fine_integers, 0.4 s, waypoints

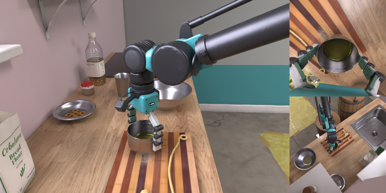R 444 434 43, 0 0 -100, 77 64 0, 116. Camera -89 367 439, 90 10 -43, 10 -99 -3
44373,43408,4308,13331,28442,-7,11599

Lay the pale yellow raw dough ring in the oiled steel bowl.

44340,43396,6067,13329,28443,5,11099
